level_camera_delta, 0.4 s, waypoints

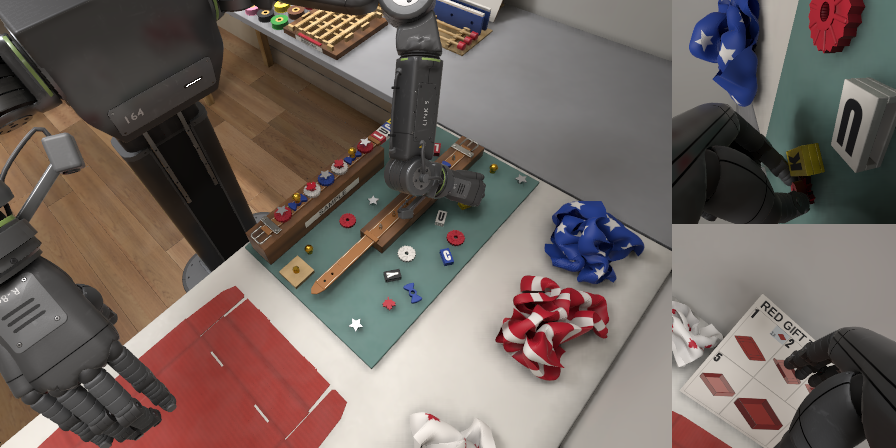R -198 322 91, 0 100 0, 67 0 -74, 81, tips 13 -10 103, 18 89 104, 3 89 105, -11 90 102, -24 88 86. L 217 699 528, 32 72 62, -89 0 46, 1, tips 13 -29 105, 13 -49 105, 6 -37 56, -8 -34 50, -18 -33 46. Base. Camera 723, -8 83 55, 100 9 0

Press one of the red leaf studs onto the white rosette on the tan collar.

R500500500 L501491503500500500499t501494498i501506498m500500501r500500500l500499500 B500500500
